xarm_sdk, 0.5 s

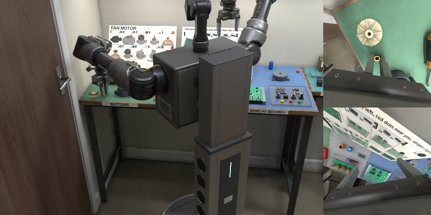R 441 -454 283, 0 0 -100, 0 -100 0, 110. L 632 232 18, 0 0 -100, 33 -94 0, 16. Base. Camera -1075 785 962, 76 -40 -51, -49 -87 -4
right.set_servo_cartesian([440.6, -453.7, 283.0, -180.0, 0.0, 0.0])
right.set_gripper_position(850)
left.set_servo_cartesian([631.7, 232.2, 17.6, 179.9, 0.3, 19.4])
left.set_gripper_position(124)
base.move(0.0, 0.0, 0.0)

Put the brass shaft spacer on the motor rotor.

left.set_servo_cartesian([620.6, 202.9, 76.1, 180.3, 0.1, 20.1])
left.set_gripper_position(87)
